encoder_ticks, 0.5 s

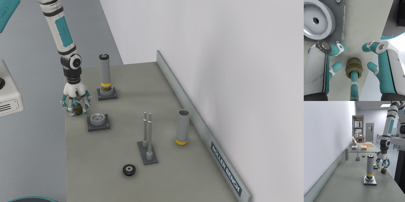R joints -16 37 131 -3 12 -97, 413 99 51, 0 -1 -100, -43 90 -1, 66, tips 0 -41 147, 39 -12 147, 24 33 146, -24 34 147, -39 -12 147. Torso joints 746. Base. Camera 60 -1098 883, 45 71 -54, 85 -53 2
1866,2473,3535,2012,2188,947,66,0,-41,147,39,-12,147,24,33,146,-24,34,147,-39,-12,147,746,0,0,2048

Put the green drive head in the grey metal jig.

1859,2442,3541,2043,2209,924,66,0,-41,147,39,-12,147,24,33,146,-24,33,147,-39,-12,147,746,0,0,2048
